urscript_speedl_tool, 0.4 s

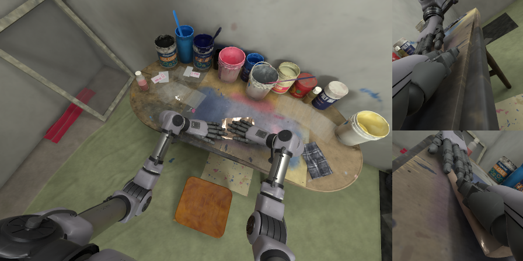R 235 730 286, -21 96 18, -78 -28 57, 30, tips 56 104 74, 30 143 97, 5 154 101, -20 145 98, -44 122 85. L 43 737 300, 30 95 -1, -95 30 9, 33, tips 56 -104 74, 31 -146 93, 5 -157 97, -20 -148 94, -44 -122 85. Base. Camera 1198, 0 91 42, 100 0 0

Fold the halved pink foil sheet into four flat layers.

speedl(in_tool([0.000, 0.015, -0.066, 0.00, 0.00, 0.00]), a=5) # right
rq_move(202) # right
set_thumb([0.000, 0.000, 0.000]) # right
set_index([0.000, 0.000, -0.003]) # right
set_middle([0.000, 0.000, 0.000]) # right
set_ring([0.000, 0.000, 0.000]) # right
set_little([0.000, 0.000, 0.000]) # right
speedl(in_tool([0.000, 0.000, 0.000, 0.00, 0.00, 0.00]), a=5) # left
rq_move(210) # left
set_thumb([0.000, 0.000, 0.000]) # left
set_index([0.000, 0.008, 0.008]) # left
set_middle([0.000, 0.010, 0.013]) # left
set_ring([0.000, 0.005, 0.005]) # left
set_little([0.000, 0.000, 0.000]) # left
set_base([0.000, 0.000, 0.000])
